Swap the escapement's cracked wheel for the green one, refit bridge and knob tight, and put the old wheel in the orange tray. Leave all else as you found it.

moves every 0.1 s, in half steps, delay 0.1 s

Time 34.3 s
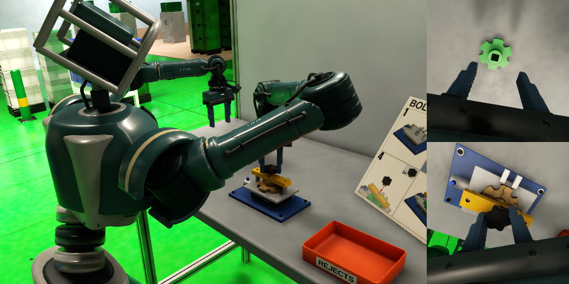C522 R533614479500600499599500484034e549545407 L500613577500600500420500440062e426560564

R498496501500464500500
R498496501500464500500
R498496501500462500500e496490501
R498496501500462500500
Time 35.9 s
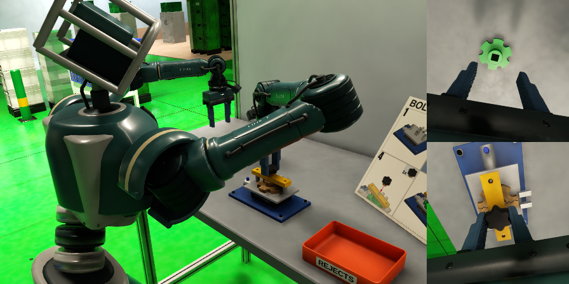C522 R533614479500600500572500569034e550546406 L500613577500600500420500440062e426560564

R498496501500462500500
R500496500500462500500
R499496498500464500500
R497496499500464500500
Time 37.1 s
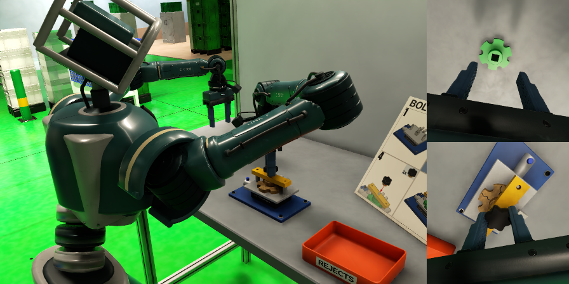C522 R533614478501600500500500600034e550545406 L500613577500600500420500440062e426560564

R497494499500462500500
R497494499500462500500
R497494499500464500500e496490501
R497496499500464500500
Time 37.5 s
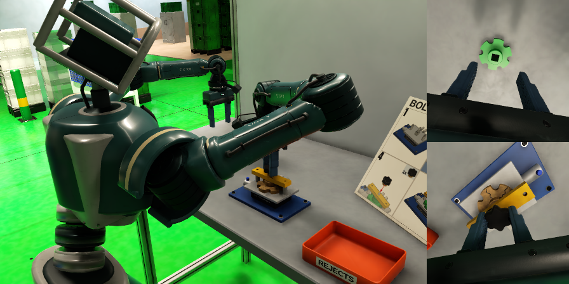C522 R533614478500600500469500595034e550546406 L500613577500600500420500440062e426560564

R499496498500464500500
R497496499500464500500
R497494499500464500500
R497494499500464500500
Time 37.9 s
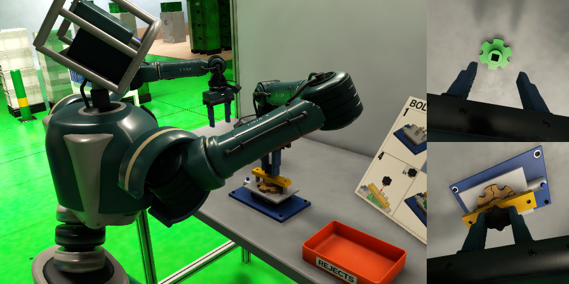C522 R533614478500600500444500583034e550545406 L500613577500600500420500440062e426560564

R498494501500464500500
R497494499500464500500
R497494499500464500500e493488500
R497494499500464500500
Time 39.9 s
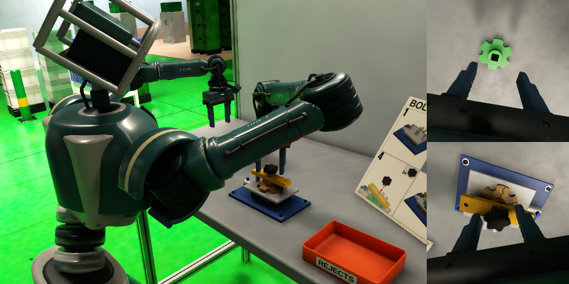C522 R533614478500600501406500534053e550546406 L500613577500600500420500440062e426560564

R501500502500564500500
R502500499500590500500e496488501
R499500498500600500500
R499500498500602500500
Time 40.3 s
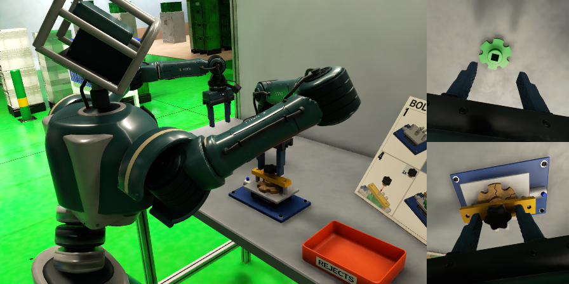C522 R533614478500600501430500571053e549543407 L500612577500600500420500440062e426560564

R500498500500604500500
R500498500500604500500e489482502
R500500500500602500500
R500502500500602500500
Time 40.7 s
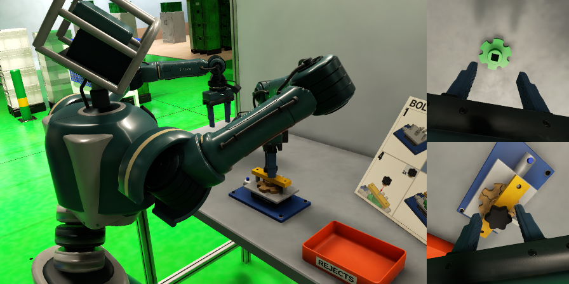C522 R533614478501600500510500599053e546538407 L500613577500600500420500440062e426560564

R500498500500604500500e488482503
R500498500500604500500e496494501
R500500500500602500500e500500500
R500500500500602500500e500500500
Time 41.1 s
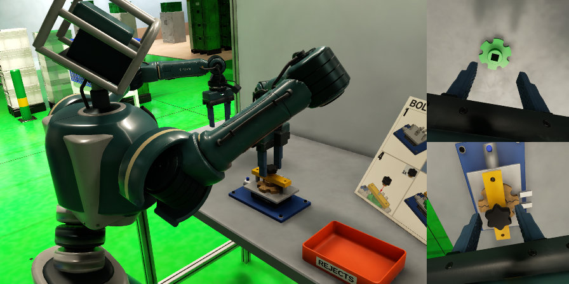C522 R533614478500600499578500563053e544535408 L500613577500600500420500439062e426560564

R500500500500602500500e500500500
R500500500500602500500e500500500
R500500500500602500500e500500500
R500500500500604500500e500500500
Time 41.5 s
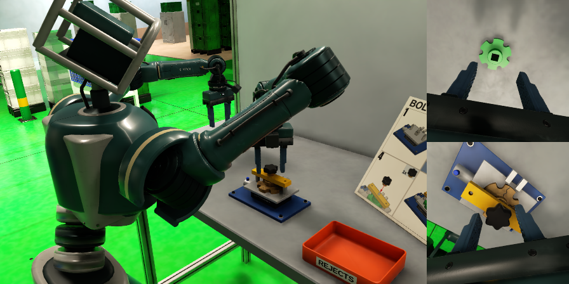C522 R533614478500600499600500491053e544535408 L500612577500600500420500440062e426560564

R500498500500604500500e500500500
R500498500499602498500e500500500
R500500500499602498500e500502500
R500502500500604500500e500500500
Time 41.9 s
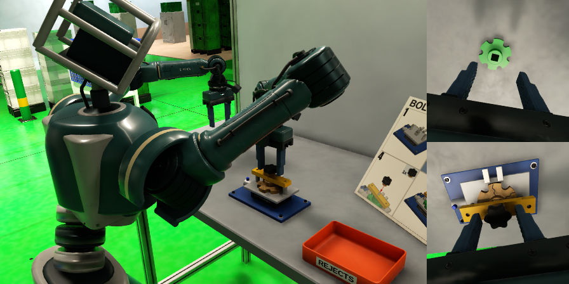C522 R533614478500600499564500423053e544535408 L500613577500600500420500440062e426560564

R500500500500604500500e500500500
R500500500500602500500e500500500
R500500500500602500500e500500500
R500500500500602500500e500500500
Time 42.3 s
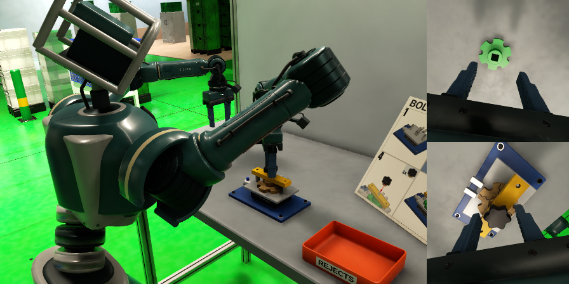C522 R533614478499600500500500400053e544535408 L500613577500600500420500440062e426560564

R500500500500602500500e500500500
R500500500500596500500e500500500
R500500500500560500500
hold
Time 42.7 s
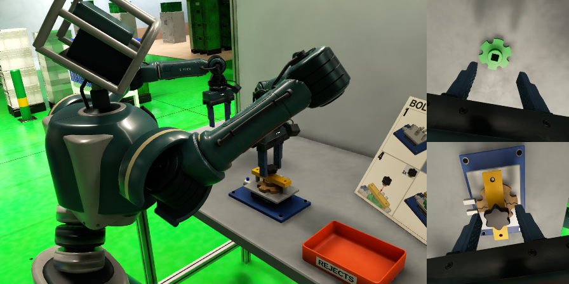C522 R533614478500600500427500431053e544535408 L500613577500600500420500440062e426560564

R498500501500502500500
hold
R500500500500500500460
R500500500500500500460
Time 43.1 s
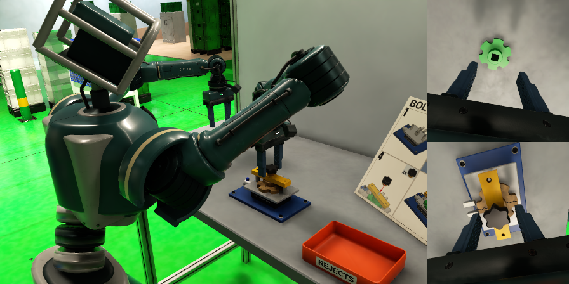C522 R533614478500600500425500434053e543535408 L500613577500600500420500440062e426560564

R500500500500500500460
R500500500500500500460
R499500498500500500466
hold
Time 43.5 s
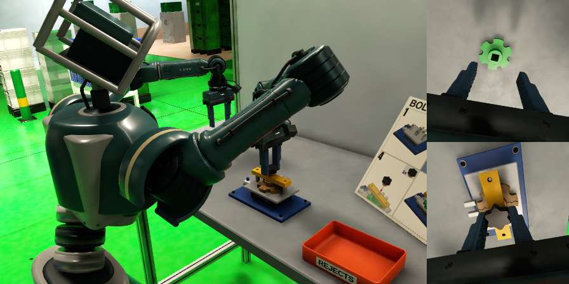C522 R533614478500600501425500434034e543535408 L500613577500600500420500440062e426560564

R499498498500492500500
R499494498500476500500
R498494497500454500500e510514493
R498494497500430500500
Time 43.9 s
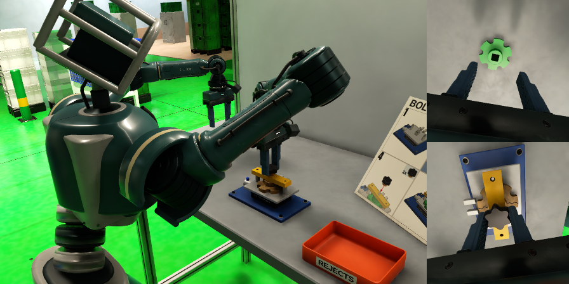C522 R533614478500600501434500425034e544535408 L500613577500600500420500440062e426560564

R499494498500414500500
R499494498500410500500e511522495
R499494498500410500500
R499494498500410500500e512520497
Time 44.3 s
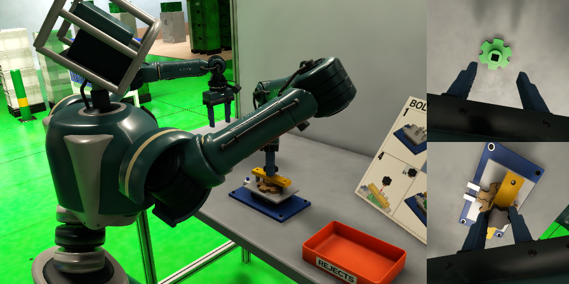C522 R533614478499600500482500402034e546539407 L500613577500600500420500440062e426560564

R499494498500410500500
R500494500500410500500
R500494500500410500500e508518497
R500494500500410500500
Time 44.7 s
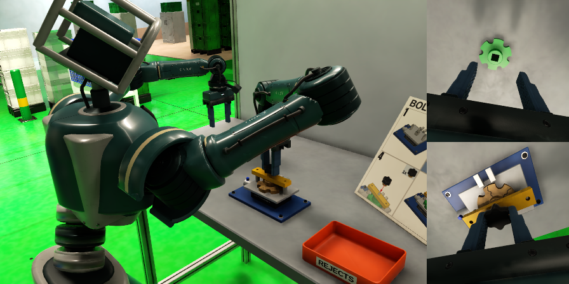C522 R533614478499600500555500417034e548543406 L500613577500600500420500440062e426560564

R500494500500412500500
R500494500500412500500e498496501
R498494501500410500500
R498494501500410500500
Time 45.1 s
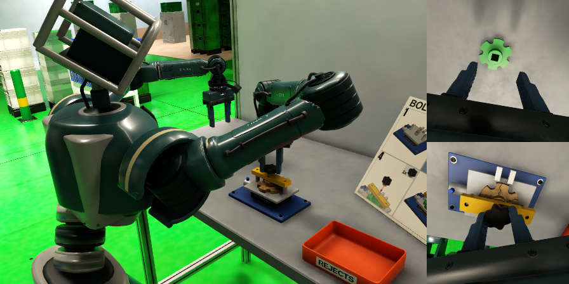C522 R533614478500600499595500470034e549545406 L500612577500600500420500440062e426560564

R498494501500410500500e497496499
R498496501500410500500
R498496501500410500500
R498496501500410500500
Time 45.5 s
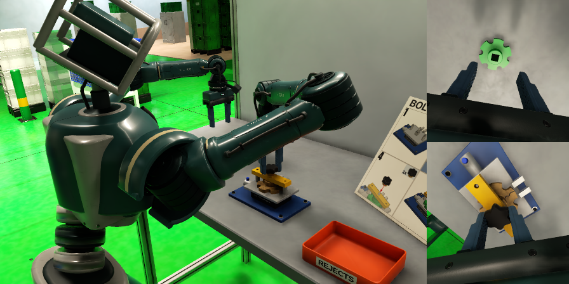C522 R533614478500600499593500537034e549545406 L500613577500600500420500440062e426560564

R498496501500412500500e497494499
R498496501500412500500
R498496501500410500500
R497496499500410500500e499494498
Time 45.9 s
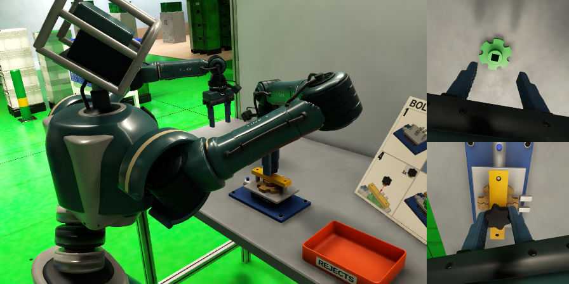C522 R533614478501600499550500587034e549545406 L500613577500600500420500440062e426560564

R497496499500410500500
R497496499500410500500
R497496499500410500500e499496498
R497496499500412500500
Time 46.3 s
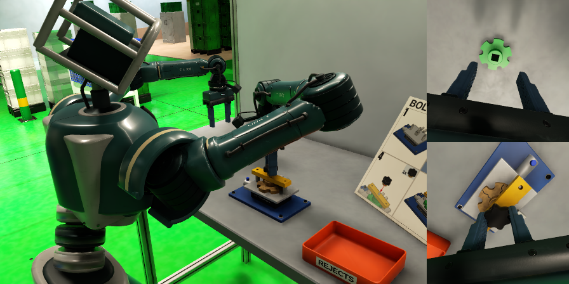C522 R533614478501600500492500600034e550546406 L500613577500600500420500440062e426560564

R497496499500410500500
R497496499500410500500
R496496498500410500500e497494499
R496496498500412500500
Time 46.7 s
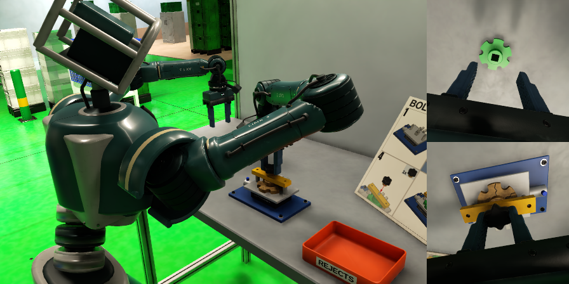C522 R533614479501600500425500566034e550546406 L500613577500600500420500440062e426560564

R496496498500432500500
R496496498500466500500
hold
hold
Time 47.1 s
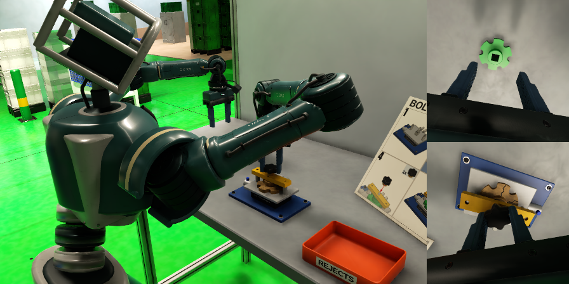C522 R533614479501600501405500532034e550546406 L500613577500600500420500440062e426560564

hold
R497494499
R497492499
R497490499
hold
hold
R497494499
R497498499500500500519
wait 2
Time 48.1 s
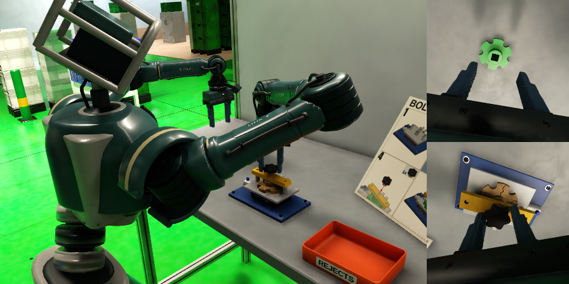C522 R533613479501600501405500531043e550546406 L500612577500600500420500440062e426560564

hold
R500502500498508501500
R499502498498546501500
R499500498500586500500e494490499
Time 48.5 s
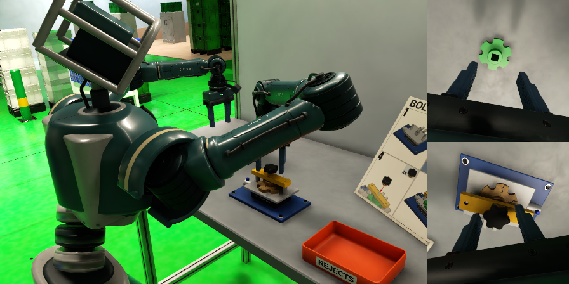C522 R533614479500600500408500538053e550546407 L500613577500600500420500440062e426560564

R500500500502602499500
R500500500500604500500
R500500500500606500500e489480502
R501500502500606500500
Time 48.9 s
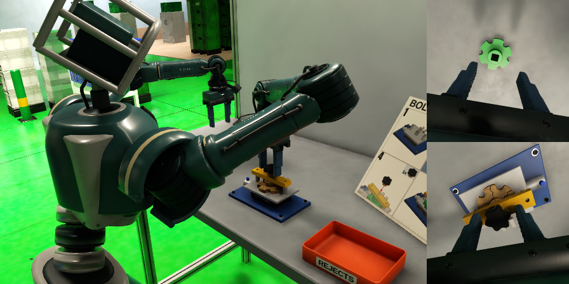C522 R533614478501600500460500592053e548542407 L500613577500600500420500440062e426560564

R500500500500606500500
R500498500500606500500e487478502
R499500498500606500500e493486500
R502500499500606500500e499496498
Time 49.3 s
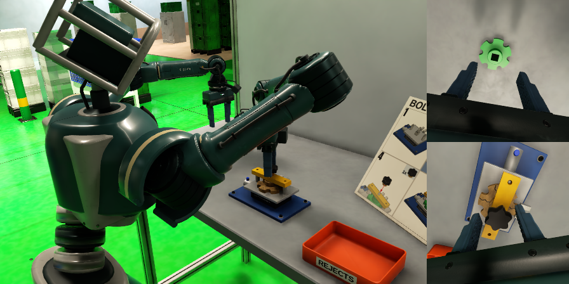C522 R533614478500600500539500592053e545537408 L500613577500600500420500440062e426560564

R500500500500604500500
R500500500500606500500e494490502
R498498501502606499500e497496499
R500500500500606500500e500500500
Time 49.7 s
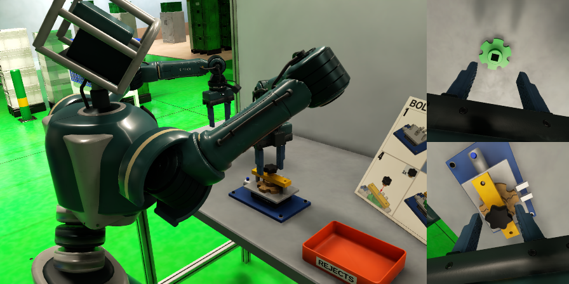C522 R533614478500600499593500536053e544535408 L500612577500600500420500440062e426560564

R500500500500606500500e501502502
R500502500500604500500e501502502
R500502500500606500500e500500500
R502500499500606500500e500500500
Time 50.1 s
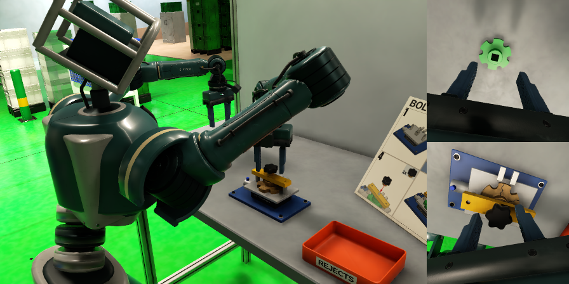C522 R533614478500600500594500467053e544535408 L500613577500600500420500440062e426560564

R500498500500606500500e500500500
R500500500500606500500e500500500
R500500500500606500500e498500501
R500500500500604500500e498500501
